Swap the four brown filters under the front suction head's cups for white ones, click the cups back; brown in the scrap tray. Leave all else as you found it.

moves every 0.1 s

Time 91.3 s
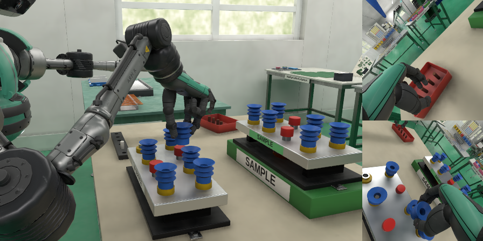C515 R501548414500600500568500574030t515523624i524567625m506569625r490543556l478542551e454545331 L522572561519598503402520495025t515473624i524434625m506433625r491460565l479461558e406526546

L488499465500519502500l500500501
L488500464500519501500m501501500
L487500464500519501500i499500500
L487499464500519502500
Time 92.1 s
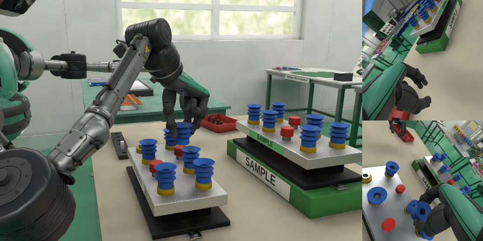C515 R501548414500600500568500574030t515523624i524567625m506569625r490543556l478542551e454545331 L512572533516599497412516544024t515473624i523434625m507434625r491460566l478461559e400527549

L483499470500519502500
L480499472500518502500
L478499474500518501500
L475499477500519501500
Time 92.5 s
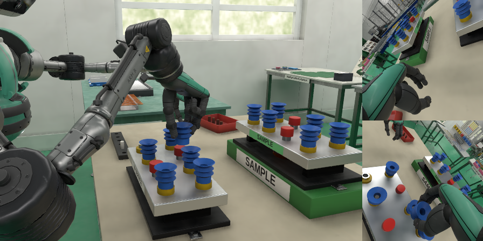C515 R501548414500600500568500574030t515523624i524567625m506569625r490543556l478542551e454545331 L503572521513599494427514567024t515473624i523434625m507434625r491460566l478461559e398528550

L473500479501519502500
L471499481501518502500e492498504
L469500483500518502500e491498504
L467500485500518502500e489499504
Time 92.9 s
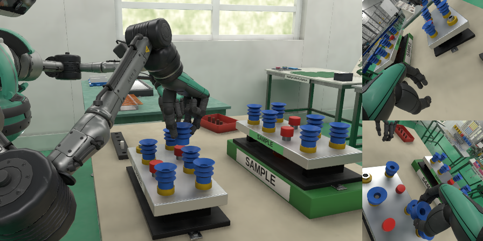C515 R501548414500600500568500574030t515523624i524567625m506569625r490543556l478542551e454545331 L489572512509599492450511586024t515473624i523434625m507434625r491460566l478461559e394528552

L466499485500518502500e488499504
L465499485501519502500
L465500486501519502500
L466500486500518502500
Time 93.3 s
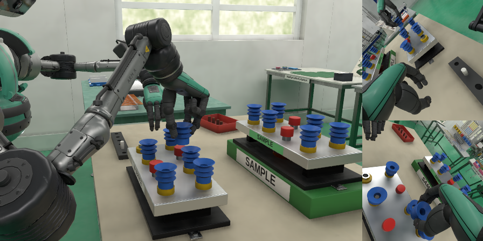C515 R501548414500600500568500574030t515523624i524567625m506569625r490543556l478542551e454545331 L474572505505600492475509596024t515473624i523434625m507434625r491460566l478461559e389528553

L466500486500518502500
L466499486501518502500
L466500486501518502500
L467502486501518502500e493497502
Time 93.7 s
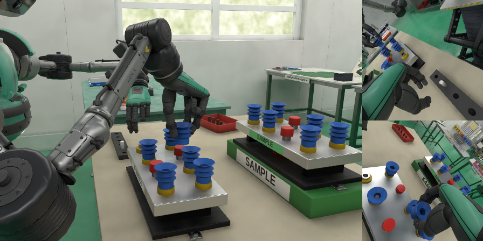C515 R501548414500600500568500574030t515523624i524567625m506569625r490543556l478542551e454545331 L460572499501600493501507600024t515473624i523434625m507434625r491460566l478461559e385528554

L471507488500516502500
Rt505535487i497481493 L478513490500512501500
L486519494500507501500
L494520498500503501500
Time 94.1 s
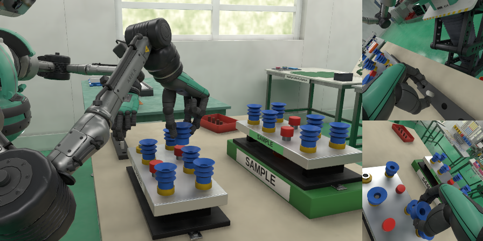C515 R501548414500600500568500574030t516523624i524567625m506569625r490543556l478542551e454545331 L451578496499600493516507599024t515473624i523434625m507434625r491460566l478461559e383529554

L498515500
L500507500
hold
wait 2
L500500500t500496500i500504500m500505500
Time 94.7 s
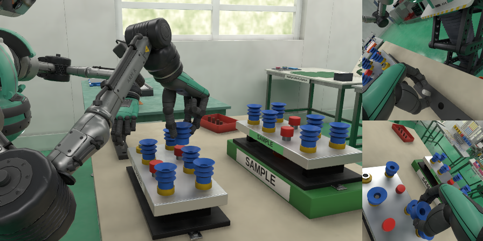C515 R501548414500600500568500574030t516523624i524567625m506569625r490543556l478542551e454545331 L451581496499600493516507598024t515473624i523434625m507434625r491460566l478461559e383530554

L500501500
Li500505500m500505500
L500500500t500497500i500505500m500505500
Lt500497500i500505500m500505500
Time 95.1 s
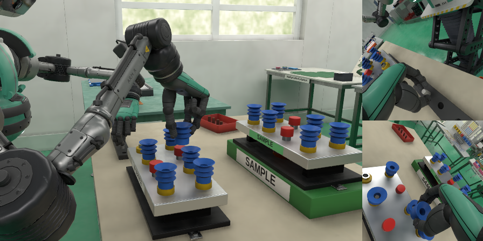C515 R501548414500600500568500574030t516523624i524567625m506569625r490543556l478542551e454545331 L451581496499600493516507598015t515469624i523439625m507440625r491460566l478461559e383530554

Lt500497500i500505500m500505500
Lt499497500i500505500m500505500
L500498500t499496500i500505500m500505500
L500491500t500501500i500505500m499500500
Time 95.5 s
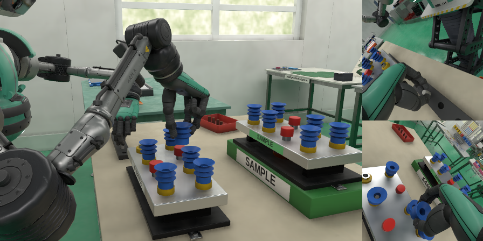C515 R501548414500600500568500574030t516523624i524567625m506569625r490543556l478542551e454545331 L451581496499600493516507598007t515467624i523445626m507445626r491460566l478461559e383530554

L500482500t500497499i500501499m499502498
L502473497500498500500t500493498i500502499m499504498r500500498l500499498
L504467491500496500500t500494498i500500499r500500497l501500497
L509464480500492500500t500496499m500503499l501500497
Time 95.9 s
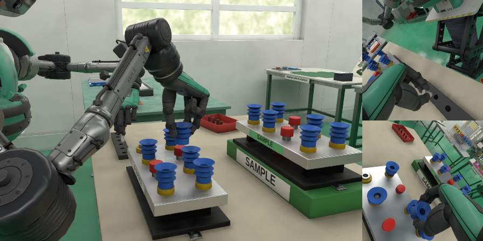C515 R501548414500600500568500574030t516523624i524567625m506569625r490543556l478542551e454545331 L452573495499600493514507599005t516466624i524447625m506445626r491460565l478461558e383528554

L514464471500487500500r500500497l500499498e514489498
L516467466500484500500
L517471464500483499500r499499498l500499499
L517475463500483499500t499496499i499501500m500504499r499499498l500500499
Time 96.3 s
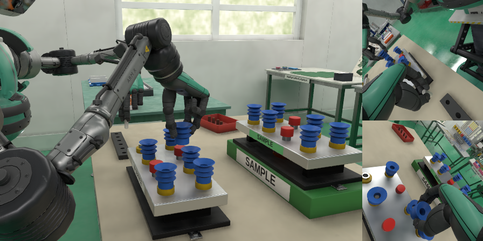C515 R501548414500600500568500574030t516523624i524567625m506569625r490543556l478542551e454545331 L459557481500600494492506599005t516466624i524447625m506445626r490460562l478460555e391524553

Rt503535487 L518478463500483500500t499495499
L518481463499482500500i499502499m500504498r500499498l500500498e525489491
L517485463499482499500i500502499r500499498e524488490
L516491464500483499500t499494498e524489488
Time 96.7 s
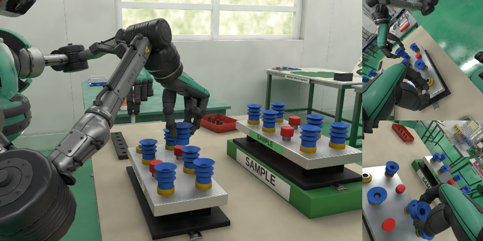C515 R501548414500600500568500574030t516523624i524567625m506569625r490543556l478542551e454545331 L466549465501600494467506594005t515466624i523447625m506445626r490458559l478460553e402520549

L516496465500484499500e525491486
L514507470500486499500e521495488
L511518477499489499500
L507522487499494499500
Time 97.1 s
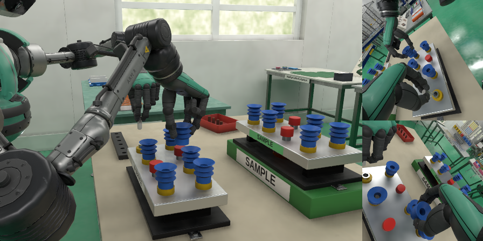C515 R501548413500600500568500574030t516523624i524567625m506569625r490543556l478542551e454545331 L472551452503600494448506585004t515465624i523448624m507445626r490458559l478460553e411518544

L502521495500497499500
L500513500t499496499i500501500
L499505501500500500500t499497499i499500500
Lr500500501l501500501
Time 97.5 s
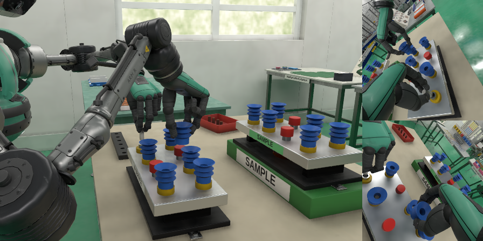C515 R501548414500600500568500574030t516523624i524567625m506569625r490543556l478542551e454545331 L473557451504600494446507584005t515466624i523447625m507445626r490458559l478460553e411520543

Lm500503499
Li500501500
L500501499502500500500
L501503498503500500500
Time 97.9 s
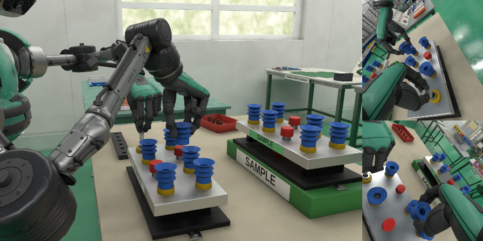C515 R501548414500600500568500574030t516523624i524567625m506569625r490543556l478542551e454545331 L473557451503600495446506584005t515466624i523447625m507445626r490458560l479460554e412520543

L501505498503500500500
L501506499
L500508500501500500500
L499511500
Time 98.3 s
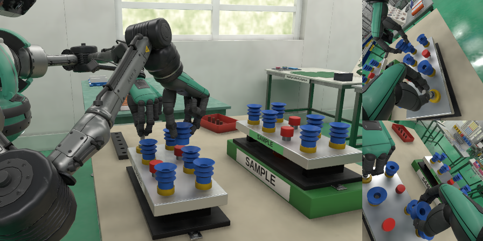C515 R501548414500600500568500574030t516523624i524567625m506569625r490543556l478542551e454545331 L473560450503600498446503584005t515466624i523447625m507445626r490458560l479460554e413520542

L499513500
L500512500
L500508500
hold
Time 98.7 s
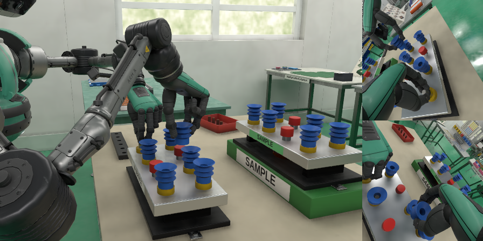C515 R501548414500600500568500574030t516523624i524567625m506569625r490543556l478542551e454545331 L473565450503600498446503584005t515466624i523447625m507445626r490458560l479460554e413522542

hold
hold
L500499500t500498500m500502499
Rt502535487m500482493 L500498500t500499500i500501500m500501500
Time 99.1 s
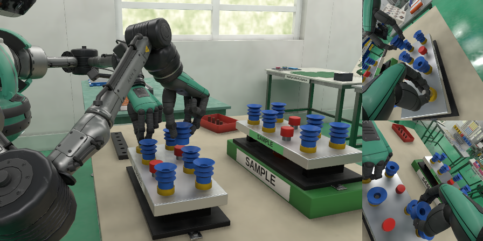C515 R501548414500600500568500574030t515523624i524567625m506569625r490543556l478542551e454545331 L473565450503600498446503584006t515467624i523447625m507445626r490458560l479460554e413523542

Lt500501500i500499500m500499500
L500497500t500502500i500498500m500498500
L500489500t500502500i500497500m500497500
R499500502 L500480502t500503500i500496500m500497500e499489501
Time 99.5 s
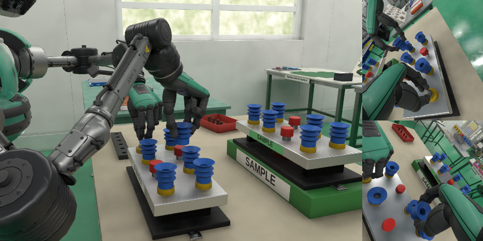C515 R501548414500600500568500574030t514523624i524567625m507569625r490543556l478542551e454545331 L473561450503600498446503584010t515469624i523445625m507442626r490458560l479460554e413522542

R493500509500497500500 L499476514500498500500t500507500i500489501m500490500r500500502l500500502
R486499519500493500500 L499476528499495500500t500505500i500490500m500492499l500501504
R477500532500489500500 L499482542499493500500t500502500r500500503l500501504
R471499541500486500500 L499489551499492500500i501497500
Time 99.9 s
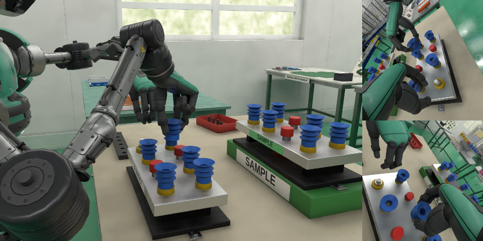C515 R494548424500600500558500581030t514523624i524567625m507569625r490543556l478542551e457547336 L473553464504600497440504580024t515474624i523435625m507434625r490458563l478461558e405518547

R468500545500485500500 L499494555499491500500r500500502l500500502
R468501546500484500500 L499496554499491500500m499500500r500500502e460499516
R468503545500484500500t505535487 L499497553499492500500e463498512
R470504541501485500500 L500497550499492500500r500501501e467500509
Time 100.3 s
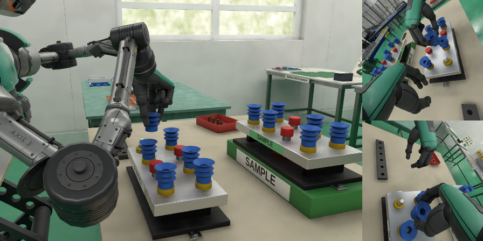C515 R480549443500600499538501592030t514523624i524567625m507569625r490543556l478542551e465550351 L473551487505600496430507572024t515473624i524434625m506434625r490458565l478461559e388518554

R477506532501489500500 L500498539499494500500r500501501e477501505
R485508521501492500500 L500498527500496500500e485499503
R492505510 L500498513r500501501
L500499504500499501500
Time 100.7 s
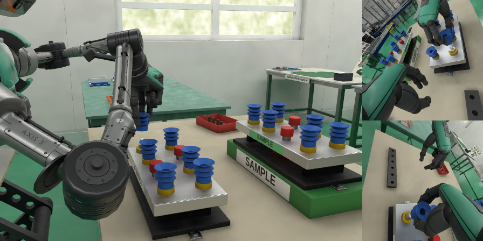C515 R474552451500600500529500596030t515523624i524567625m507569625r490543556l478542551e467552359 L473550497505600495427507568024t515473624i524434625m506434625r490460566l478461559e381518556

hold
hold
R500507501
R500513501
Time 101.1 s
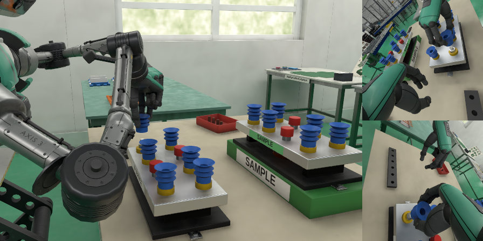C515 R475554451500600500529500596030t515523624i524567625m507569625r490543556l478542551e467552359 L473550497505600495427507567024t515473624i524434625m506434625r490460566l478461559e381518556

R500515500
R500514500
R500513500
R499512500
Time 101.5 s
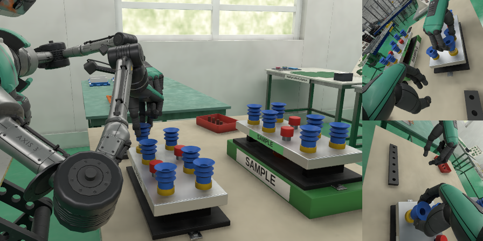C515 R475560451500600500529500596030t515523624i524567625m507569625r490543556l478542551e464555357 L473550497505600495427507568024t515473624i524434625m506434625r490460566l478461559e381518556

R499510500
R500509500
R500508500
R500508500
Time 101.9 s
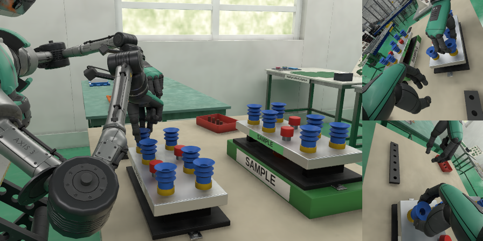C515 R475563451501600501529499596030t514522624i524567625m507569625r490543556l478542551e463556356 L473550496505600495427507568024t515473624i524434625m506434625r490460566l478461559e381518556

R500510500 L500500500
R500511500t506535487i497482494
R500510500
R500506500
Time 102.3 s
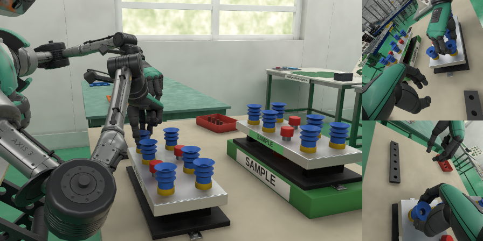C515 R475564451501600501529499596030t515522624i524567625m507568625r490543556l478542551e462557355 L473550496505600495427507568024t515473624i524434625m506434625r490460566l478461559e381518556

R500502500
R500499500
R500498500
hold
hold
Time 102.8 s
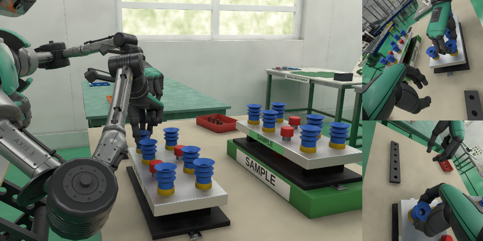C515 R475564451500600500529500596030t515522624i524567625m507568625r490543556l478542551e462557355 L473550497505600495427507568024t515473624i524434625m506434625r490460566l478461559e381518556

hold
Rt504528492i498486496m499486495
R499500500t501510498i499495499m500495498
Rt500499500i500501500m500501500
Rt500499500i500501500
R500500500t500499500i500502500m500501500
Rt501498500i500502500m500502500
R500498500t501495500i500506500m500506500r500499501l500499501
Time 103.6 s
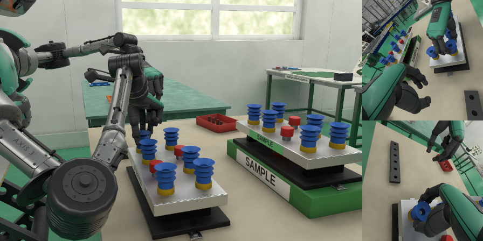C515 R475564451500600500529500596036t515519624i524570625m506571625r490543556l478542551e462557355 L473550497505600495427507568024t515473624i524434625m506434625r490460566l478461559e381518556

R500495500t501491500i500511500m500512500r500499502l500500503
R500487500t500492500i500510500r500498506l500499504
R501478498t500496500i500507500m500506500r500499504l501498506
R506473490499503500500r500499506
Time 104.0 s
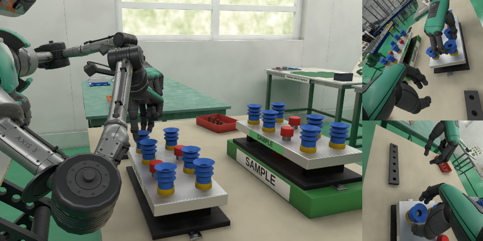C515 R475559451500600501529499596056t515511624i524581625m507582625r490541561l478541556e464555357 L473550497505600495427507568024t515473624i524434625m506434625r490460566l478461559e381518556

R514471481499507500500r500499505l500500502
R522474469500511500500r500499503l500500502
R528480460500514500500r500500502
R531484455500515500500r500500501
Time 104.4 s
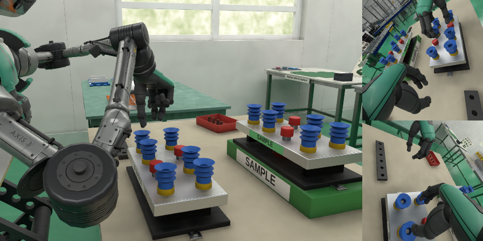C515 R483548439501600500543500590056t515511624i524582625m507582625r490540565l478540559e465549350 L473550497505600495427507568024t515473624i524434625m506434625r490460566l478461559e381518556

R532486455500515501500l501499501
R531487456500515501500
R529487459499515500500
R523490468499512500500
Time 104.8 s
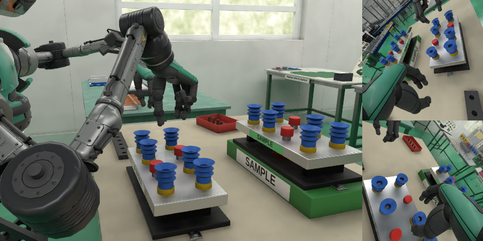C515 R495543422500600501560499580056t515511624i524582625m507583625r490540566l479539560e460544337 L473550497505600495427507568024t515473624i524434625m506434625r490460566l478461559e381518556

R516493478499508500500
R508497488
R503498496
hold
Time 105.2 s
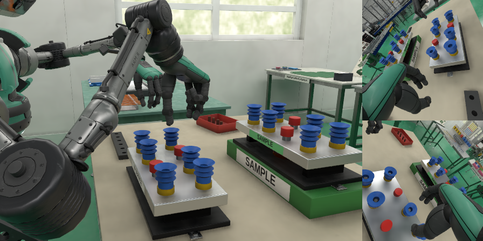C515 R501540414500600500567500574056t515511624i524582625m507583625r490540566l479539560e458543334 L473550497505600495427507567024t515473624i524434625m506434625r490460566l478461559e381518556

hold
hold
hold
hold
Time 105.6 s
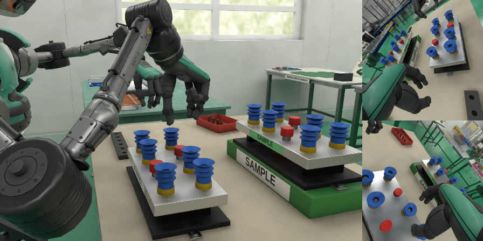C515 R501540414500600500567500574056t515511624i524582625m507583625r490540566l479539560e458543335 L473550497505600495427507568024t515473624i524434625m506434625r490460566l478461559e381518556

hold
hold
hold
hold
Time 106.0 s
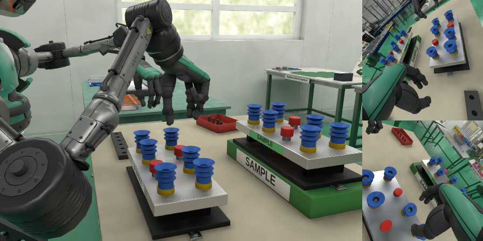C515 R501540414500600500567500574056t515511624i524582625m507583625r490540566l479539560e458543335 L473550497505600495427507568024t515473624i524434625m506434625r490460566l478461559e381518556

done
